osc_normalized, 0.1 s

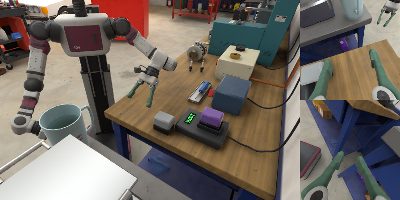R 464 -121 791, 5 86 -51, 98 5 17, 34. L 494 238 982, 45 -52 -72, -76 -65 0, 99. Camera 1132 157 1453, -79 16 -59, 20 98 0

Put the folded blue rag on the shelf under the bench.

[0.000, 0.000, 0.000, 0.000, 0.000, 0.000, 0.32, 0.114, 0.099, 0.035, 0.046, 0.042, 0.014, -0.99]
